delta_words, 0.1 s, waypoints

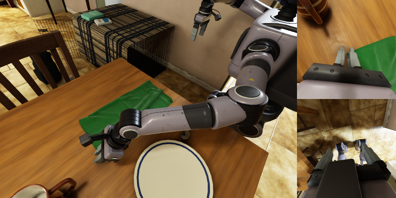R 327 389 885, 0 100 0, 68 0 73, 94. L -136 494 172, -53 84 -11, -20 0 98, 16. Camera 1278, 4 75 66, 100 -6 0

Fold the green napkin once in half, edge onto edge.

L right 2 up 14 near 7 tipaway 0
